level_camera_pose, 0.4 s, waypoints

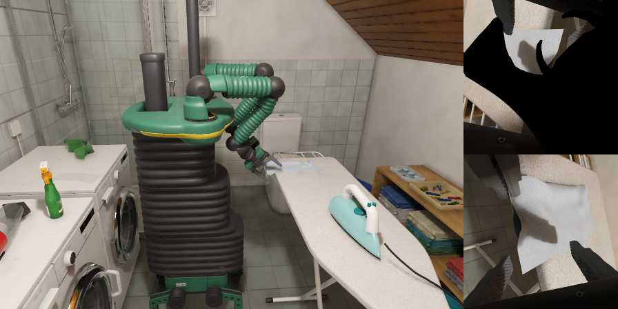R 206 639 1334, 75 63 19, 64 -77 4, 88. L 170 635 1431, 67 74 -8, -74 67 -5, 2. Base. Camera 1524, 0 38 92, 100 0 0
R552660584575563519564423504088 L543659608567574492426567495002 B500500500

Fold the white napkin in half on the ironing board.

R553661583575563519564423504078 L545658608567574492426567495000
